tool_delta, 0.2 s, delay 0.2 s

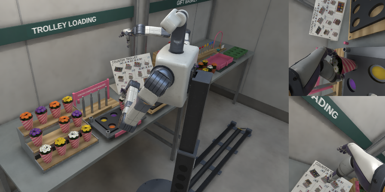R -121 647 1829, -26 91 33, -56 -43 71, 96, tips 15 -12 123, 21 106 124, 4 106 125, -13 107 122, -28 104 102. L -96 976 1485, -42 91 0, 0 0 -100, 62, tips 15 -8 124, 24 -85 125, 6 -85 125, -10 -42 56, -22 -41 51. Base. Camera 1132, 3 53 85, 100 -6 0

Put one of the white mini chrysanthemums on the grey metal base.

R500500500 L501500507500500500485t500486499i500507499m500508499r500500500l501501501 B500500500
